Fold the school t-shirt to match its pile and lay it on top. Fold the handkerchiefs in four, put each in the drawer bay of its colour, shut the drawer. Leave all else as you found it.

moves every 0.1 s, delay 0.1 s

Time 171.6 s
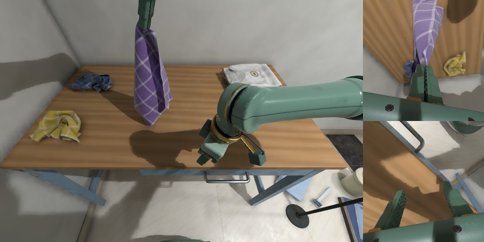C550 R518599303483598511447500415060e600542296 L476533355468593520447500415002e444495294 E500550

hold
hold
hold
hold
R497498502502502502490
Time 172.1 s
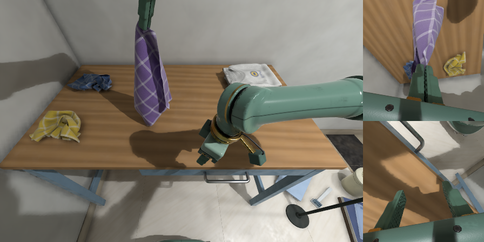C550 R518599303483598511447500415060e600542296 L476533355468593520447500415002e444495294 E500550

R494497506505503504500
R492497509508505506500
R490496511510507508500
R487494512511508510500
R486493513513508511500
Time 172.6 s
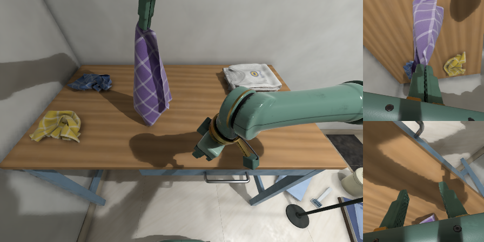C550 R515597307475594524439504420050e600544296 L476533355468593520447500415002e444495294 E500550

R485492514513508511500
R486493514513509511500
R486493514514509511500
R486493515514509511500
R486492515513509512500
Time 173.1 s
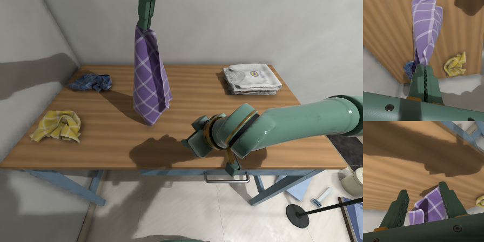C550 R507594315463578550426508433050e599551296 L476533355468593520447500415002e444495294 E500550

R486491514513509512500
R488491514514509511500
R488492514514509511500
R488492514514509511500
R488491513513509510500
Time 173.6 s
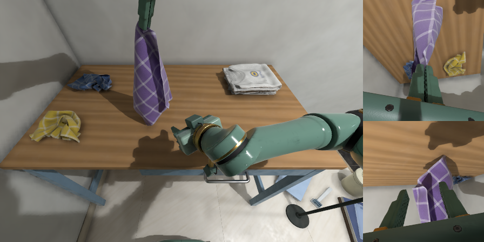C550 R500589323459556572415506448050e594562296 L476533355468593520447500415002e444495294 E500550

R489491511512508510500
R491492510511507509500
R493494508510506507500
R494496506507505505500
R496498503504502503500
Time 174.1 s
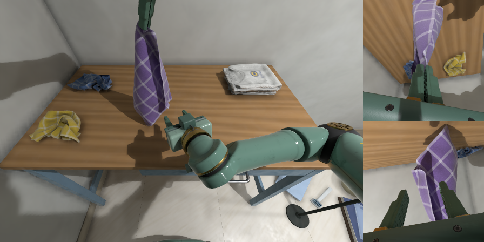C550 R495586328463534587408501460050e586572294 L476533355468593520447500415002e444495294 E500550

hold
hold
hold
hold
hold
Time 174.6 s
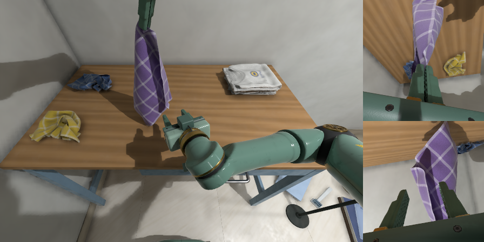C550 R494586329463531588408500461050e585573294 L476533355468593520447500415002e444495294 E500550

R500499499
R500499498
hold
hold
hold
